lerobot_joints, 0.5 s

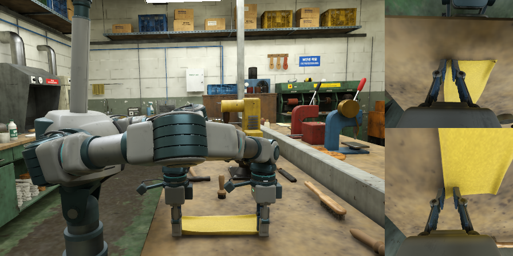R joints 110 28 -113 85 -76 75 -126, 563 -139 869, -1 0 -100, 2 100 0, 20. L joints 106 -5 -100 103 97 -77 105, 326 -135 869, 0 -1 -100, 2 100 -1, 12. Torso joints 273. Base. Camera 387 -846 1242, -1 99 -12, 100 1 -3
{"right_j1.pos": 110.1, "right_j2.pos": 27.7, "right_j3.pos": -113.0, "right_j4.pos": 85.5, "right_j5.pos": -75.7, "right_j6.pos": 75.2, "right_j7.pos": -125.6, "right_grip.pos": 21, "left_j1.pos": 106.5, "left_j2.pos": -4.6, "left_j3.pos": -100.0, "left_j4.pos": 103.1, "left_j5.pos": 97.5, "left_j6.pos": -76.8, "left_j7.pos": 105.1, "left_grip.pos": 13, "t1.pos": 273.4, "forward.pos": 0.0, "left.pos": 0.0, "turn_left.pos": 0.0}

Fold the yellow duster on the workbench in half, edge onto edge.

{"right_j1.pos": 110.9, "right_j2.pos": 30.5, "right_j3.pos": -112.9, "right_j4.pos": 86.6, "right_j5.pos": -75.7, "right_j6.pos": 76.1, "right_j7.pos": -127.2, "right_grip.pos": 25, "left_j1.pos": 106.5, "left_j2.pos": -7.7, "left_j3.pos": -98.9, "left_j4.pos": 99.3, "left_j5.pos": 98.5, "left_j6.pos": -77.9, "left_j7.pos": 104.4, "left_grip.pos": 25, "t1.pos": 273.4, "forward.pos": 0.0, "left.pos": 0.1, "turn_left.pos": 0.0}
